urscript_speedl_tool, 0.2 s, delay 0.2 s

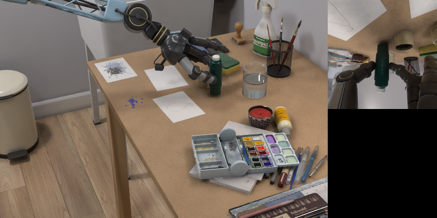R 119 804 1449, 79 57 -21, 25 0 97, 32, tips 0 -29 176, 30 114 166, 0 26 177, -30 115 165. Camera 879, -2 54 84, 100 3 0

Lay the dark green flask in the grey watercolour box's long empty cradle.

speedl(in_tool([-0.107, -0.016, -0.065, 0.00, 0.00, 0.00]), a=5)
rq_move(226)
set_thumb([0.000, 0.000, 0.000])
set_index([0.000, -0.003, 0.003])
set_middle([0.000, 0.000, 0.000])
set_ring([0.000, -0.021, 0.016])
